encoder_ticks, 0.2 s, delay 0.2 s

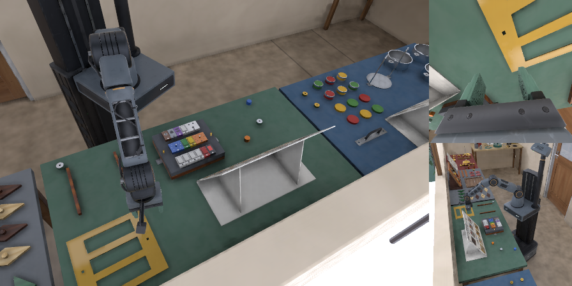R joints 35 55 74 0 52 3, 521 -318 96, 0 1 -100, -62 -79 0, 64. Torso joints 568. Base. Camera 878 -543 919, -33 53 -78, 80 59 6
2443,2669,2888,2052,2641,2084,64,568,0,0,2048

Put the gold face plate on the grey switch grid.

2466,2853,2599,2052,2741,1901,64,568,0,0,2048
